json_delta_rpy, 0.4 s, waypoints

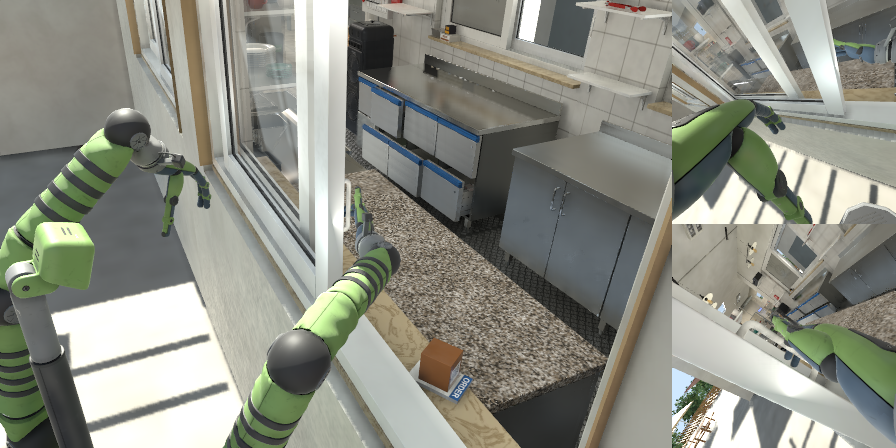R 654 -220 349, 24 96 -10, 97 -25 -5, 0, tips 73 112 92, 23 85 123, 5 83 129. L 360 -9 457, 0 0 -100, -100 0 0, 118, tips 15 27 141, 23 -110 144, 6 -110 144. Camera -494 -668 1028, 82 30 -49, 36 -93 1

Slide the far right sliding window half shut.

{"right": {"position": {"x": -85.1, "y": -85.8, "z": 0.0}, "rotation": {"roll": -0.3, "pitch": 0.2, "yaw": -1.7}, "index": {"index_x": -1.0, "index_y": -13.4, "index_z": -6.5}, "middle": {"middle_x": 0.2, "middle_y": 0.9, "middle_z": -0.2}}, "left": {"position": {"x": 1.9, "y": 0.7, "z": 0.0}, "rotation": {"roll": 0.0, "pitch": -0.1, "yaw": 0.1}}}
